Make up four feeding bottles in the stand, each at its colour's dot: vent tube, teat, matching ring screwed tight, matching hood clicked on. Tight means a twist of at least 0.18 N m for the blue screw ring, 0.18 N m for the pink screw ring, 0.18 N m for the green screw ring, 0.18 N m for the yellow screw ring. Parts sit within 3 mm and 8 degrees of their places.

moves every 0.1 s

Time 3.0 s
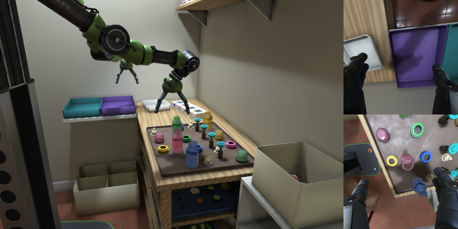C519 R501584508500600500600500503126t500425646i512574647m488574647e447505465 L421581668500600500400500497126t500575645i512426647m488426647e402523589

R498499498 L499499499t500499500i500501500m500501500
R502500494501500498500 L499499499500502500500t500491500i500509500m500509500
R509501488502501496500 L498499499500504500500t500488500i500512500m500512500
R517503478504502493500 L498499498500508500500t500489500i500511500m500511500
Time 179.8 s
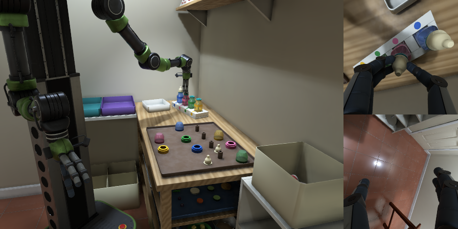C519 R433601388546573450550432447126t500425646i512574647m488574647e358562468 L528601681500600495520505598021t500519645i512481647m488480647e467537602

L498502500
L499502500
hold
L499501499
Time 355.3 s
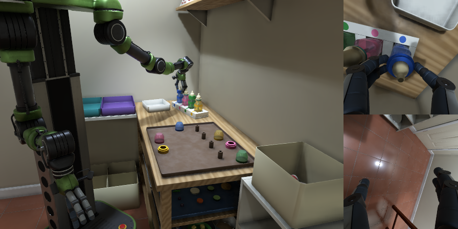C519 R433631388546573450550432446126t500425646i512574647m488574647e358592468 L518605700500600500443500582048t500534646i512468647m488468647e475546618

L498499500500523500500t500492498i500505499m500505499
L498499500500523499500t500488497i500507498m500507498
L498499500501523499500t500490497
L499499500501523499500t500490498i500509498m500509499
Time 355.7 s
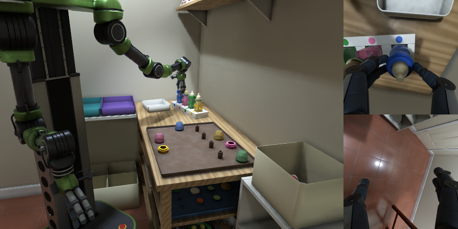C519 R433631388546573450550432447126t500425646i512574647m488574647e358592468 L518605700500600500469500595047t500532645i512468647m488468646e471552615

L499499500501523500500
L499499500500523500500
L499500500500523500500
L498499500500523499500
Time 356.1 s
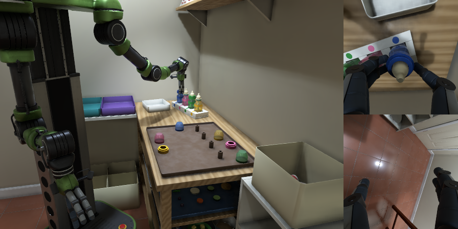C519 R433631388546573450550432447126t500425646i512574647m488574647e358592468 L519606700500600500496500600047t500532645i512468647m488469647e468557613

L498499500501523499500
L499499500501523499500
L499500500501523500500
L499500500500523500500
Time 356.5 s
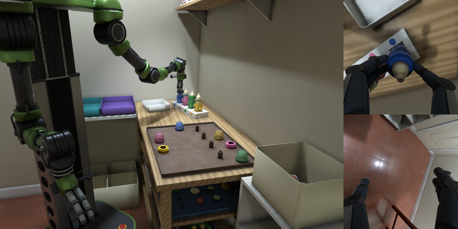C519 R433631388546573450550432447126t500425646i512574647m488574647e358592468 L519606700500600500522500597047t500532645i512468647m488469647e465560612

L499500500500522500500
L498499500500516500500
hold
hold
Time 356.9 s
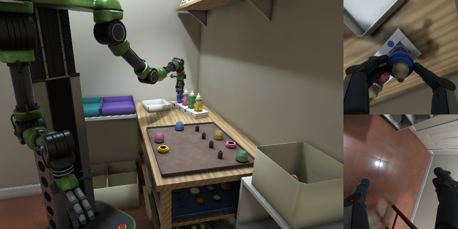C519 R433631388546573450550432447126t500425646i512574647m488574647e358592468 L519606700500600500539500592046t500532645i512468647m488469647e464561613

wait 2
Lt500493499i500507499m500507499
L499500500500499499500t500498500i500502500m500502500
L499499500500492499500t500501500i500499500m500499500
L498499500500485500500t500502500i500498500m500498500
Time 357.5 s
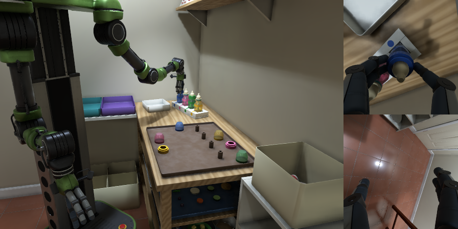C519 R433631388546573450550432447126t500425646i512574647m488574647e358592468 L518606700501600500534500594049t500533645i512467647m488467647e464561613

L498499499500480500500t500503500i500496500m500497500
L499498499500478500500t500504500i500495500m500496500
L499498499500477500500t500507500i500493500m500492500
L499497500501477500500
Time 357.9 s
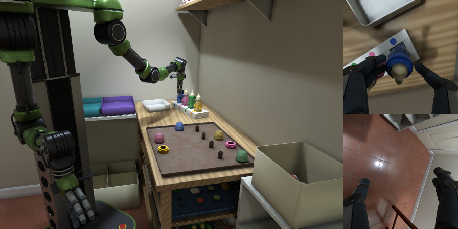C519 R433631388546573450550432447126t500425646i512574647m488574647e358592468 L518605700501600500510500600060t500539645i512462647m488462647e466559613

L498498499500477500500t500505500
L498498499500477500500m500498500
L498497499500477500500
L498498499500477500500
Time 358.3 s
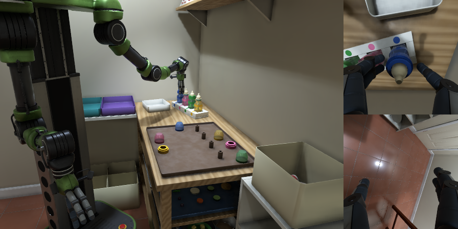C519 R433631388546573450550432447126t500425646i512574647m488574647e358592468 L518605700501600500483500599066t500542645i512460647m488459647e468557613

L498498499500477500500
L498498500500477500500
L498498499500477501500
L499498500500477501500
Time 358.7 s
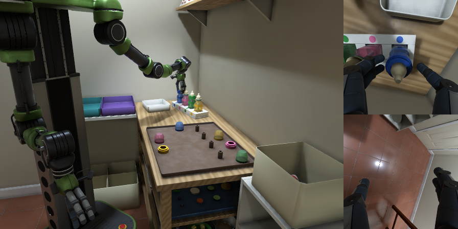C519 R433631388546573450550432447126t500425646i512574647m488574647e358592468 L518605700501600500458500591066t500542645i512460647m488459647e471552615

L499498499500477500500
L499498500500477500500
L498499499500477500500
L499499499500478500500
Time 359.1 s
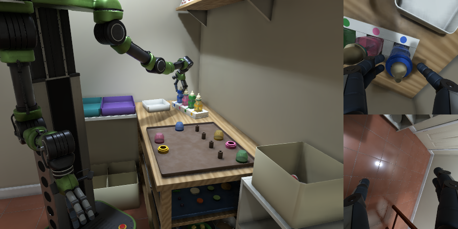C519 R433631388546573450550432447126t500425646i512574647m488574647e358592468 L518605700501600500435500576066t500542645i512460647m488459647e475545618

L498499499500484500500
hold
hold
hold
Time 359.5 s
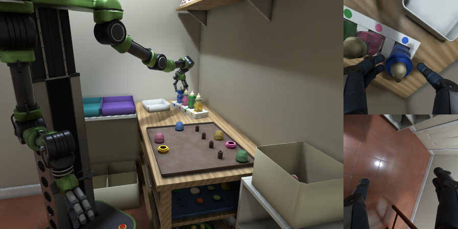C519 R433631388546573450550432447126t500425646i512574647m488574647e358592468 L518605700501600500427500569066t500542645i512460647m488459647e477541620

hold
L499498500t500496500i500504500m500504500
Lt500495500i500505500m500505500
Lt500495500
L498499500500502500500t500495500i500505500m500505500
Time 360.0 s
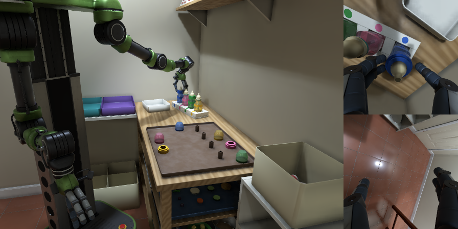C519 R433631388546573450550432447126t500425646i512574647m488574647e358592468 L518605700500600500427500569059t500539645i512463647m488462647e477540620

L498500499500508500500t500495500i500505500m500505500
L498500499500515500500t500495500i500505500m500505500
L498500499500520500500t500495500i500505500m500505500
L498499500500522500500t500495500i500505500m500505500
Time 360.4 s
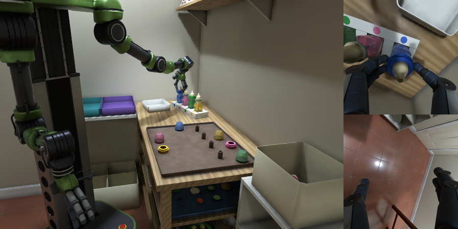C519 R433631388546573450550432447126t500425646i512574647m488574647e358592468 L518605700500600500437500578049t500533645i512468647m488467647e475545618

L498499500500523500500t500498500i500502500m500502500
L498499500500523500500t500495499i500504499m500504499
L499499499500523499500t500491498i500507498m500507498
L499499500500523499500t500490497i500508498m500508498
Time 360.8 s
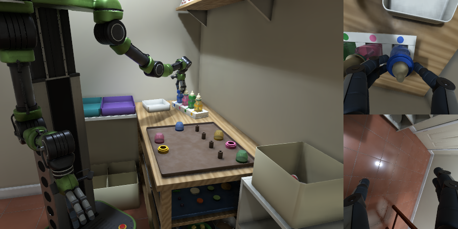C519 R433631388546573450550432447126t500425646i512574647m488574647e358592468 L518605700500600500460500592047t500532646i512469647m488468647e472551616

L499499500500523499500t500489497i500509498m500509498
L499499500500523500500t500490498
L499499500501523500500
L499499500501523500500
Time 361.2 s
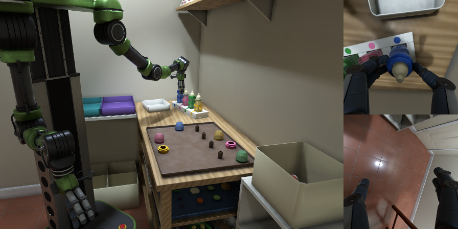C519 R433631388546573450550432447126t500425646i512574647m488574647e358592468 L518605700500600499482501598046t500531645i512469647m488468647e469556614

L499498500500523499500
L499498500500523499500
L499498500500523499500
L499498500500523499500
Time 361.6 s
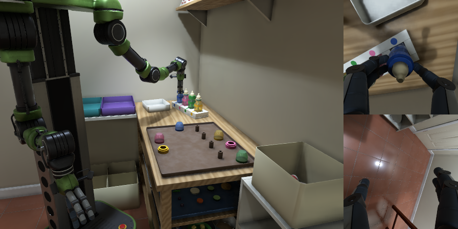C519 R433631388546573450550432447126t500425646i512574647m488574647e358592468 L518605700500600499509500600046t500532645i512469647m488468647e466559613

L499498500500524500500
L499499500500522500500
L499499500500516500500
hold
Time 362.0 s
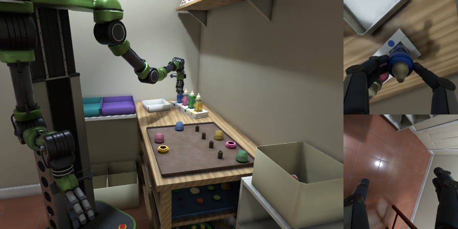C519 R433631388546573450550432447126t500425646i512574647m488574647e358592468 L518605700500600499536501593046t500532645i512469647m488468647e464560613

L498499499500503499500
hold
hold
L499498500
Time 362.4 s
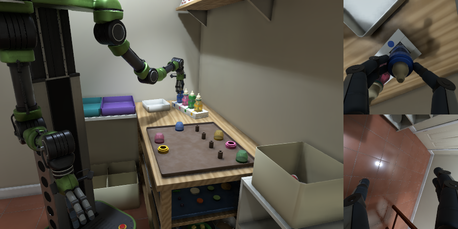C519 R433631388546573450550432447126t500425646i512574647m488574647e358592468 L518605700501600499539500592046t500532645i512469647m488468647e463561613

hold
Lt500493499i500506499m500507499
Lt500497500i500502500m500502500
L499499499500499500500t500501500i500499500m500499500
L499499499500492500500t500502500i500498500m500498500
L499499499500485500500t500503500i500497500m500497500
